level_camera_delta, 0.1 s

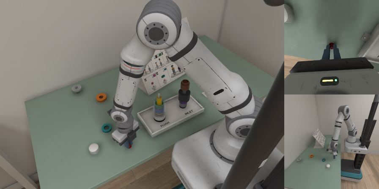R -114 805 507, 0 100 0, 67 0 75, 11. Base. Camera 1627, -5 70 71, 100 7 0

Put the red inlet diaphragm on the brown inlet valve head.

R503479500500500500490 B500500500
